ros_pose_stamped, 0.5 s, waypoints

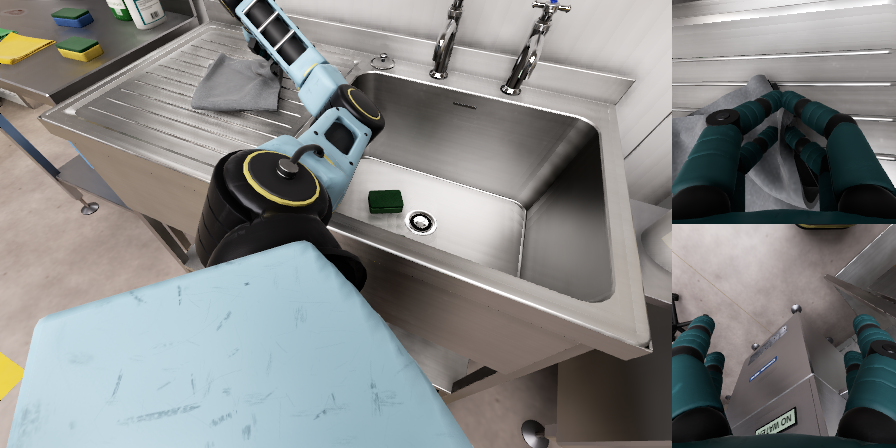R 418 -242 1033, 0 0 -100, 0 100 0, 112, tips 19 -66 131, 19 66 131, -19 66 131, -19 -66 131. L 204 843 964, 31 60 -74, 74 -64 -20, 0, tips 19 4 132, 19 -6 133, -19 -11 133, -19 7 132. Camera 78 71 1301, 20 56 -80, 94 -34 0
right_pose: {position: {x: 0.4180, y: -0.2417, z: 1.0333}, orientation: {x: 0.000, y: -1.000, z: 0.001, w: 0.001}}
right_gripper: {position: 0.1117}
right_thumb: {thumb_x: 0.0186, thumb_y: -0.0659, thumb_z: 0.1311}
right_index: {index_x: 0.0186, index_y: 0.0658, index_z: 0.1312}
right_middle: {middle_x: -0.0186, middle_y: 0.0658, middle_z: 0.1312}
right_ring: {ring_x: -0.0186, ring_y: -0.0657, ring_z: 0.1312}
left_pose: {position: {x: 0.2039, y: 0.8434, z: 0.9645}, orientation: {x: -0.862, y: -0.355, z: -0.278, w: 0.233}}
left_gripper: {position: 0.0000}
left_thumb: {thumb_x: 0.0187, thumb_y: 0.0038, thumb_z: 0.1317}
left_index: {index_x: 0.0186, index_y: -0.0064, index_z: 0.1325}
left_middle: {middle_x: -0.0186, middle_y: -0.0112, middle_z: 0.1325}
left_ring: {ring_x: -0.0186, ring_y: 0.0067, ring_z: 0.1321}

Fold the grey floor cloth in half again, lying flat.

right_pose: {position: {x: 0.4179, y: -0.2417, z: 1.0333}, orientation: {x: 0.000, y: -1.000, z: 0.000, w: 0.001}}
right_thumb: {thumb_x: 0.0186, thumb_y: -0.0658, thumb_z: 0.1312}
right_index: {index_x: 0.0186, index_y: 0.0657, index_z: 0.1312}
right_middle: {middle_x: -0.0186, middle_y: 0.0657, middle_z: 0.1312}
left_pose: {position: {x: 0.2053, y: 0.8690, z: 0.9682}, orientation: {x: -0.829, y: -0.406, z: -0.304, w: 0.235}}
left_thumb: {thumb_x: 0.0187, thumb_y: -0.0113, thumb_z: 0.1242}
left_index: {index_x: 0.0186, index_y: 0.0172, index_z: 0.1197}
left_middle: {middle_x: -0.0186, middle_y: 0.0129, middle_z: 0.1206}
left_ring: {ring_x: -0.0186, ring_y: -0.0162, ring_z: 0.1192}
